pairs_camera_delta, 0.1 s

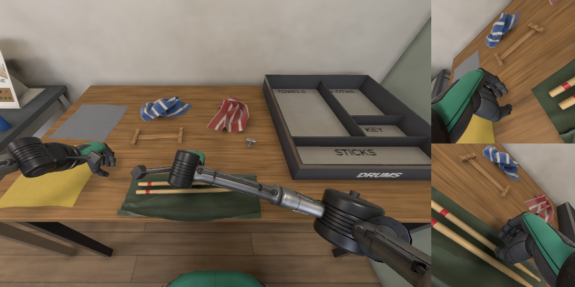R -87 104 561, 1 67 75, -10 -74 66, 20, tips 15 29 125, 21 65 125, 4 64 125, -12 65 122, -28 67 109. L -345 79 556, 0 67 74, 0 74 -67, 23, tips 15 -28 124, 21 -65 126, 4 -66 125, -13 -66 122, -27 -68 109. Base. Head 0 43. Camera 536, 0 -67 -74

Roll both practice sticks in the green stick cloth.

R: position x=+35 y=-12 z=-6 rotation rx=-0.3 ry=+1.0 rz=+1.9 grip=+3 thumb thumb_x=+0 thumb_y=-2 thumb_z=+0 index index_x=+0 index_y=+2 index_z=+0 middle middle_x=+0 middle_y=+2 middle_z=+0 ring ring_x=+0 ring_y=+2 ring_z=+0 little little_x=+0 little_y=+1 little_z=+0 | L: position x=+15 y=+1 z=+3 rotation rx=+0.0 ry=-0.1 rz=+0.1 grip=+1 thumb thumb_x=+0 thumb_y=+0 thumb_z=+0 middle middle_x=+0 middle_y=+0 middle_z=+1 ring ring_x=+0 ring_y=+0 ring_z=+0 little little_x=+0 little_y=-1 little_z=+0 | base forward=+0 left=+0 turn_left=+0.0
